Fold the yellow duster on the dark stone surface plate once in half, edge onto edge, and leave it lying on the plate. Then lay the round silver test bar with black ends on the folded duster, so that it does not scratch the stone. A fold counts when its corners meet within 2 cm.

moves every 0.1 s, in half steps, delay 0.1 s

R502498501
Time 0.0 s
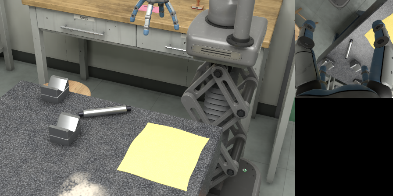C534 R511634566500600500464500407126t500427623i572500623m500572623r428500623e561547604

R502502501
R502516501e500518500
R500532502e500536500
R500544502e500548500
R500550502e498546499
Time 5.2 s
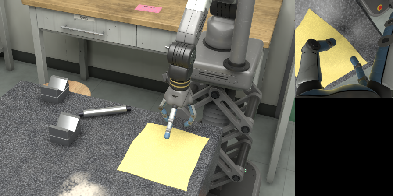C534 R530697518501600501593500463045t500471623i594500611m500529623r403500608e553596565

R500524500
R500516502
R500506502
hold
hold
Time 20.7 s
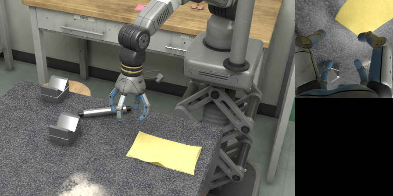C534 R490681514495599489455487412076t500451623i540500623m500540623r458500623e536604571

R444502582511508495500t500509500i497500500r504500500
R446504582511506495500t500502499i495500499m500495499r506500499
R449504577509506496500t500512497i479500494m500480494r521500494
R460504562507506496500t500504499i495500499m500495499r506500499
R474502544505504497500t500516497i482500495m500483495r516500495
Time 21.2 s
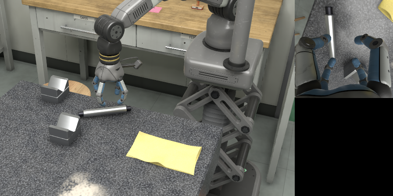C534 R476682535499600498449498414051t500463622i528500621m500528621r473500621e527607578

R487498524504502499500t500499502i510500503m500510503r489500503
hold
Rt500493502r487500503
Rt500497500
hold
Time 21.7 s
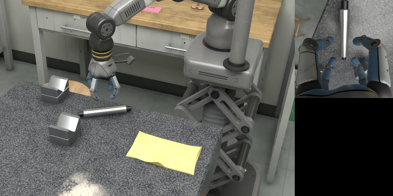C534 R473683539500600500448500415057t500464623i535500623m500535623r465500623e526607579

hold
hold
R504498499
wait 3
R502518501
R501540504500502500500
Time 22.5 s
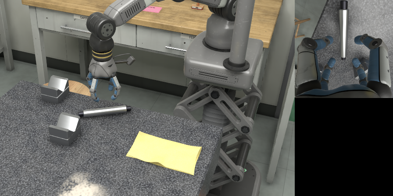C534 R473683539500600500448500415059t500464623i536500623m500536623r464500623e526608578

R501550504
R503548503
R503538503
R502530501
R502526501
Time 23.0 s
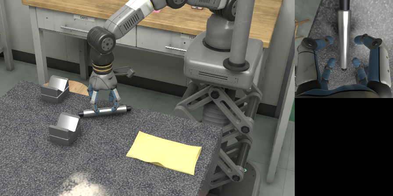C534 R473696540500600500447500415059t500464623i536500623m500536623r464500623e524614577

R502524501
R502514501
hold
hold
Rt500505500i495500500m500495500r505500500
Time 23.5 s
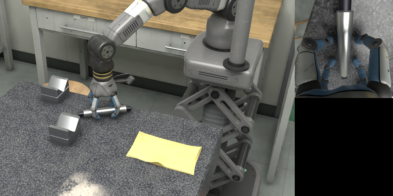C534 R473700540500600500447500415059t500464623i536500623m500536623r464500623e524616577

hold
Rt500505500i495500500m500495500r505500500
Rt500505500i495500500m500494500r505500500
Rt500505500i495500500m500495500r505500500
Rt500505500i495500500m500494500r505500500
Rt500505500i495500500m500494500r505500500
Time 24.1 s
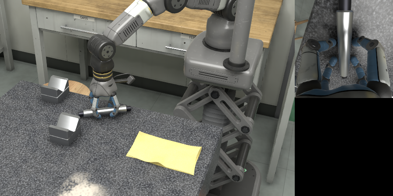C534 R473700540500600500447500415043t500472623i528500623m500528623r472500623e524616577

Rt500505500i495500500m500494500r505500500
Rt500505500i494500500m500499500r505500500
Rt500501500i498500499m500497499r502500499
Rt500512495i482500492m500481491r518500492
Rt500522487i468500480m500466479r532500480
Rt500529481i460500470m500459469r539500471
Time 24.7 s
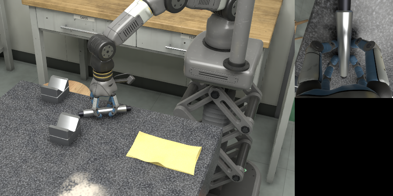C534 R473700540500600500447500415033t500477623i523500623m500523623r477500623e524616577

Ri462500472m500461471
Rt500527483r537500473
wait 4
R502492501
hold
hold
R502476501
R502462501
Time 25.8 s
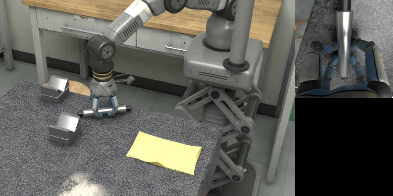C534 R473700540500600500447500415030t500479622i522500622m500522622r479500622e524615577

R502456501
R504456501
R504466501
hold
hold
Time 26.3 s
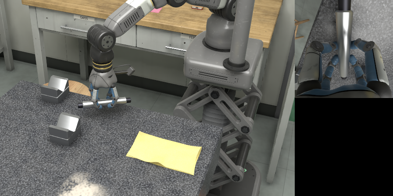C534 R473692539500600500447500415030t500479622i522500622m500522622r479500622e525611578

hold
hold
hold
R503494503
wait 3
R506470499
R511450493500504500500
